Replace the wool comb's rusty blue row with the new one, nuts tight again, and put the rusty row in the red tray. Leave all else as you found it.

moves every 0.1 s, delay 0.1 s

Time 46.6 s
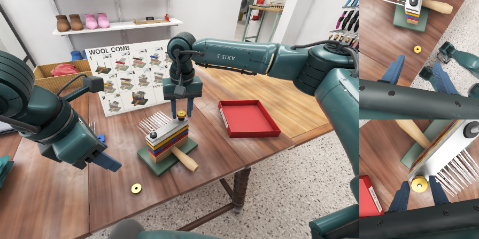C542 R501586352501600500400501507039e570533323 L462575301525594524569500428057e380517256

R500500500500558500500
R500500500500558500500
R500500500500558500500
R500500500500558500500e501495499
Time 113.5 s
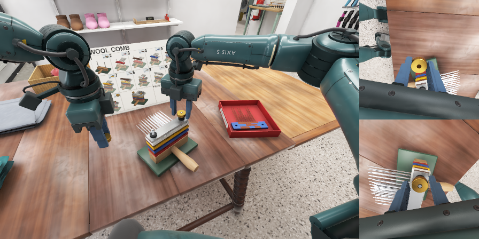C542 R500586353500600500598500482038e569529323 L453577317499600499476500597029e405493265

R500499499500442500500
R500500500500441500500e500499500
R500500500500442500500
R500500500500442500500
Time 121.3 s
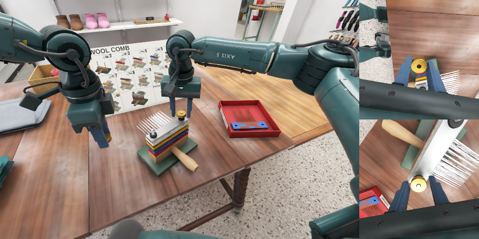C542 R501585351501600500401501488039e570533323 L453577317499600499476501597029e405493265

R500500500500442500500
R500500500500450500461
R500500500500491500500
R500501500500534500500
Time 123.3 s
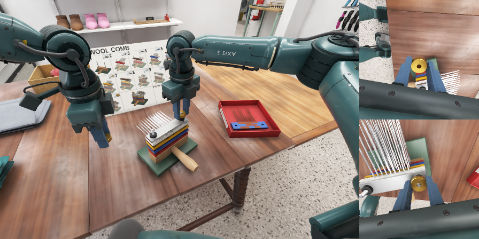C542 R500585352500600500586500550028e569530323 L453577317499600499476500597029e405493265

R499501500501558500500
R499501500501558500500
R499501500500559500500e500494499
R499501500500558500500
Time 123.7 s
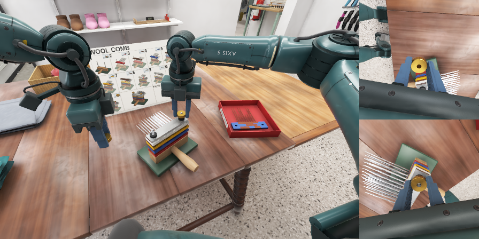C542 R500585353500600500597500475028e570529323 L453577317499600499476500597029e405493265

R499501500500558500500
R499501500500558500500
R499501500500559500500
R499501500500550500515
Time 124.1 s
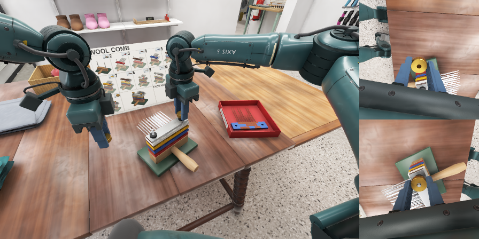C542 R501586353500600500531500405028e569527323 L453577317499600499476500597029e405493265

R499501500500508500510
R500500500500465500500
R501499500500446500500e501501500
R501499501500442500500
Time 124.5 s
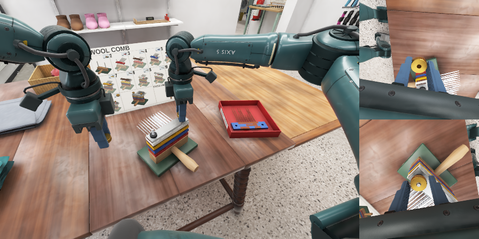C542 R500586353500600500537500407038e569527323 L453577317499600499476501597029e405493265

R500500500500441500500
R500501500500442500500
R500500500500442500500
R500499500500442500500
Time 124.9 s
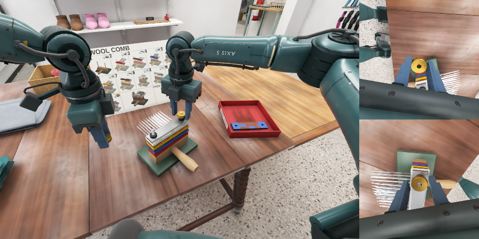C542 R500586353500600500596500471038e569529323 L453577317499600499476500597029e405493265

R500500500500442500500e500501500
R500501500500443500500
R500500500500442500500
R500500500500442500500
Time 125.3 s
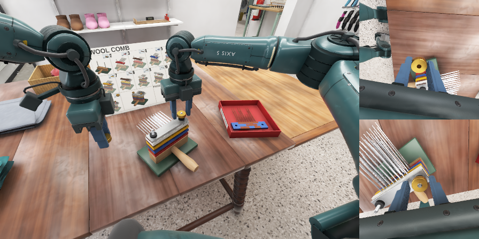C542 R499586352500600500583500556038e569530323 L453577317499600499476501597029e405493265

R500500500500442500500
R500500500500442500500
R500500500500442500500e500499500
R500500500499442500500
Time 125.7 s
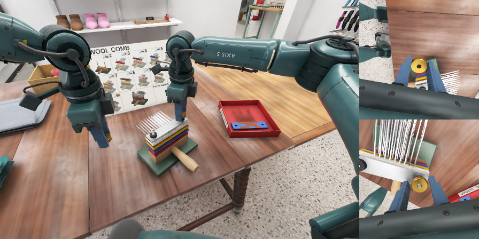C542 R499586352500600500508500600038e570531323 L453577317499600499476500597029e405493265

R500500500499442500500
R500500500500441500500
R500500500500442500500
R500500500500442500500
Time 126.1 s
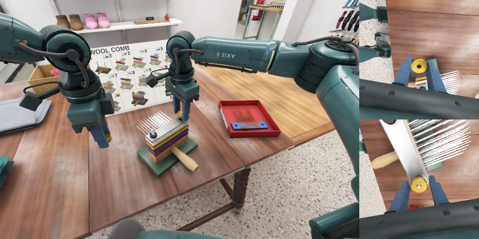C542 R500586351500600499436501577038e569532323 L453577317499600499476500597029e405493265

R500500500500442500500
R500500500500441500500
R500500500500443500500e500500500
R500500500500443500500
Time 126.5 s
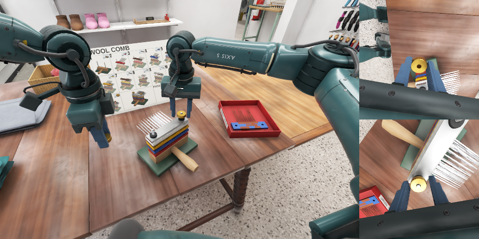C542 R501586351500600500401500488038e570534323 L453577317499600499476500597029e405493265

R500500500500442500500
R500501500500445500500
R500500500500466500500
hold
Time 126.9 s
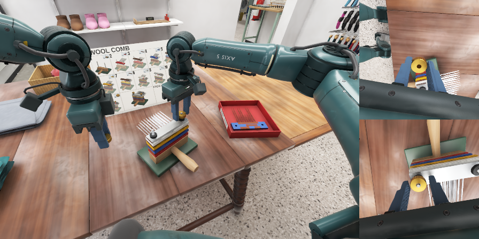C542 R501586352500600500436500423038e570535323 L453577317499600499476500597029e405493265

R500500500500498500500
R500500500
hold
hold
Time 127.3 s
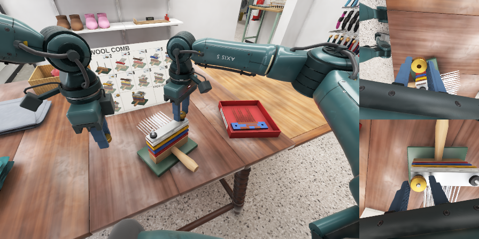C542 R501586352500600500444500417038e570535323 L453577317499600499476500597029e405493266

hold
hold
R500501500
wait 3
R500500500500525500462
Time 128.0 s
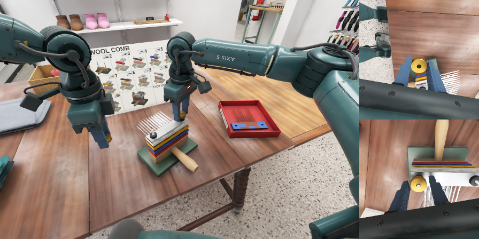C542 R501586352500600500444500417038e570535323 L453577317499600499476500597029e405493266

R500500500500550500500
R500500500500558500500e499496500
R500500499500558500500
R500500499500558500500
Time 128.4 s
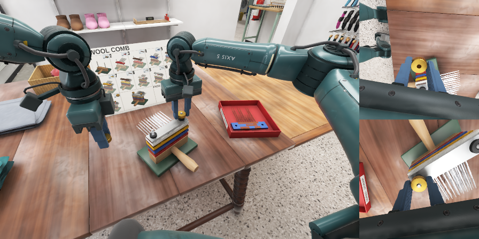C542 R501586352501600500401501484029e570534323 L453577317499600499476501597029e405493265

R499500499500558500500
R499500499500558500500
R499500499500557500500e501495499
R499500499500558500500
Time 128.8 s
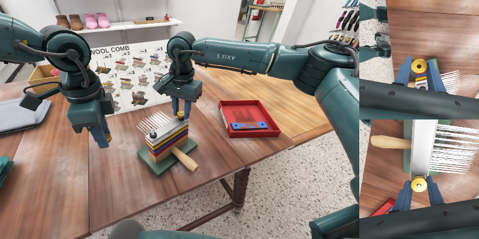C542 R500586352501600500425501566029e570533323 L453577317499600499476500597029e405493265

R498500499500559500500
R498500499500558500500
R498500499500558500500
R498500500500558501500
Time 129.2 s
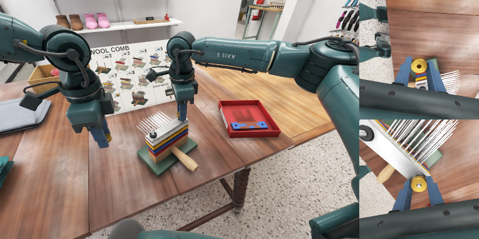C542 R500586352500600499493501600029e569532323 L453577317499600499476500597029e405493265

R498500500500558501500e499496500
R498500500501558500500
R498500500501558500500
R498499500501558500500
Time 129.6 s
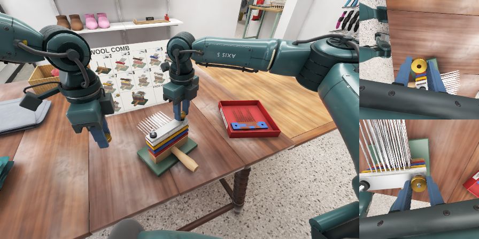C542 R500586352500600500573500568029e569531323 L453577317499600499476500597029e405493265

R498499500501559500500
R499499500501559500500e500494499
R499499501501558500500
R499499501500558500500
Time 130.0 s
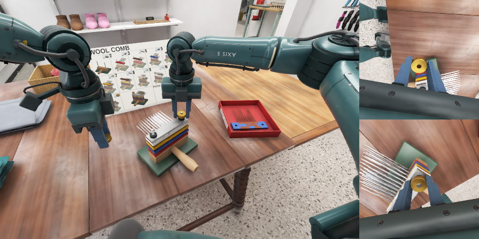C542 R500586352500600500599500486029e570529323 L453577317499600499476501597029e405493265

R499499501500558500500
R499499500500559500500
R500499500500559500500e499492499
R500499500500558500500
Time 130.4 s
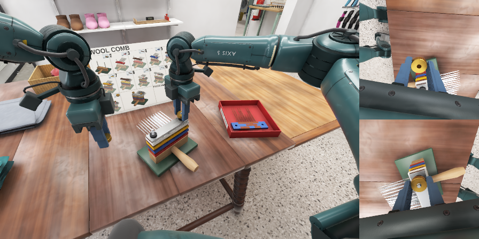C542 R501586353500600500542500409029e569527322 L453577317499600499476501597029e405493265

R500500500500550500515
R500500500500508500510
R500500500500465500500
R500500500500446500500
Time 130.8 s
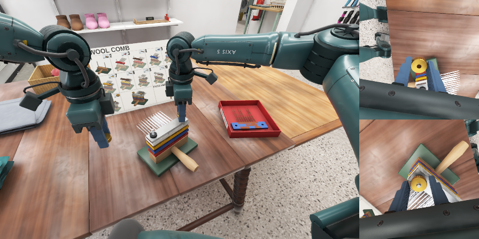C542 R501586353500600500527500404039e569527323 L453577317499600499476500597029e405493265

R501500500500442500500
R501500500501441500500
R500501500501441500500
R500500500500442500500
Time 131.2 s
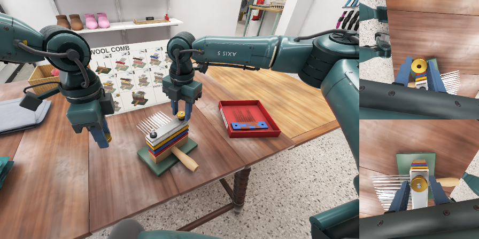C542 R500586353499600501592501461039e570529323 L453577317499600499476500597029e405493265

R500500500500442499500e499499500
R500500500500443500500
R499500500500442500500
R500501500500441500500
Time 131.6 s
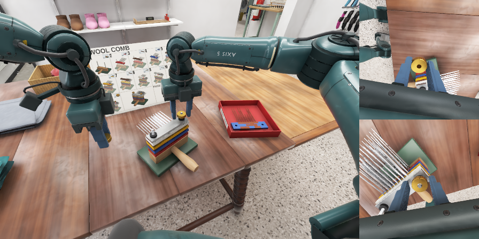C542 R500586352499600500593501536039e570529323 L453577317499600499476500597029e405493265

R500501500500441500500
R500500500500442500500
R500499500500442500500
R500500500500442500500
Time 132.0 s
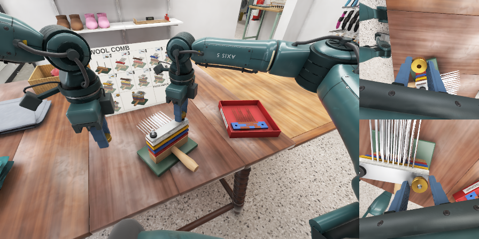C542 R499586352500600500520500598039e570532323 L453577317499600499476500597029e405493265

R501500500500442500500e500499500
R500500500500443500500
R500499500500442500500
R500500500500442500500
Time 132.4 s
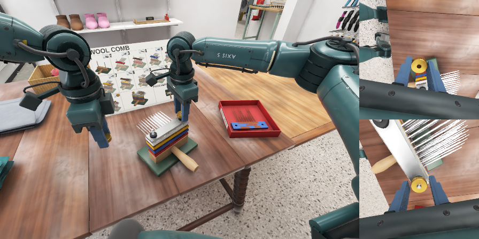C542 R500586351500600500445500584039e570532323 L453577317499600499476500597029e405493265

R500500500500442500500
R500500499500442500500
R500500499500443499500
R500500500500442499500
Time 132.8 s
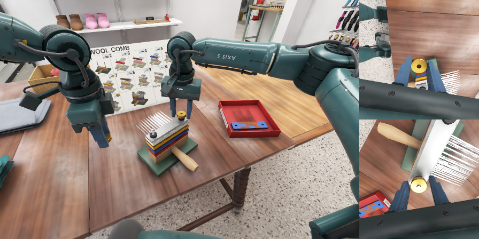C542 R501586351501600500400501500039e570534323 L453577317499600499476500597029e405493265

R499500501500441500500e499498500
R499500500500442500500
R500500500500451500461
R500500500500490500500
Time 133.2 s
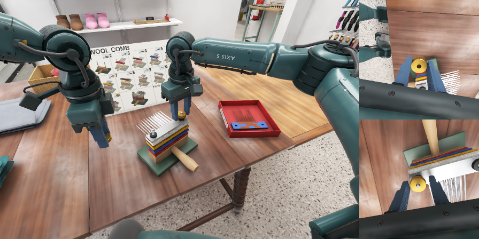C542 R501586352501600501428501430039e570534323 L453577317499600499476500597029e405493265

R501500500500532500500
R499500499500552500500
R499500499500556500500
R499500499500555500500
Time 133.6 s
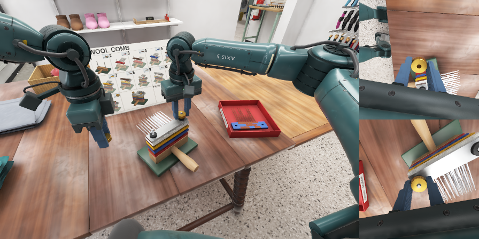C542 R501586352501600500402501479029e569534323 L453577317499600499476500597029e405493265

R499500498500555500500
R499500498500556500500e499496500
R499500498500556501500
R499500498500555501500
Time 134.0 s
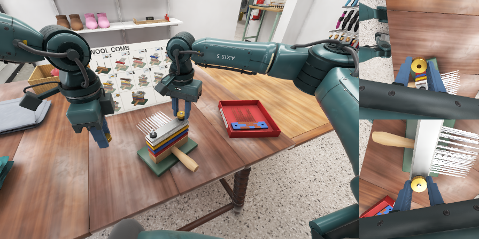C542 R500586351501600500419501559029e570533323 L453577317499600499476500597029e405493265

R499500499500555501500
R499500499500556501500
R499500499500555501500e499495500
R499500499500555500500
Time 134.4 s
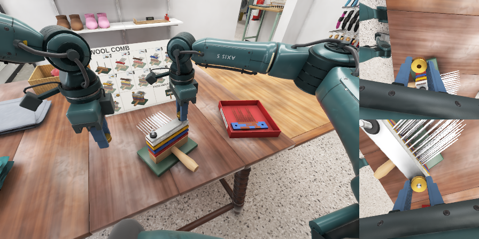C542 R500587352500600499489501599028e570532323 L453577317499600499476501597029e405493265

R499500499500556500500
R499500499501555500500
R499499500501555500500
R499499500500556500500
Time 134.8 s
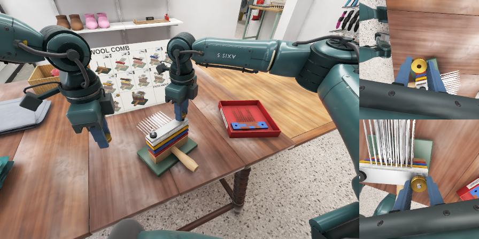C542 R500587352500600500567501575028e570531323 L453577317499600499476501597029e405493265

R499499500500556500500e500494499
R499499500501555500500
R499499500501551500500
R499499500500533500500
